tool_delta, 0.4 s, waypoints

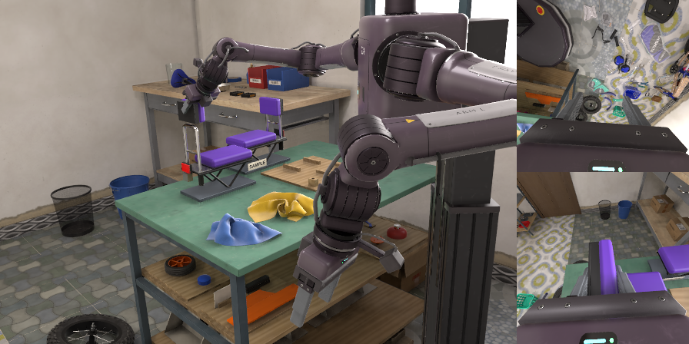R -247 306 1646, -50 64 59, 76 0 65, 42. L 63 449 664, -25 95 16, -61 -3 -79, 74. Base. Camera 630, -2 32 95, 100 5 0

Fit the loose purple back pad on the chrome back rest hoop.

R490501511500500500488 L500500500500500500500 B500500500
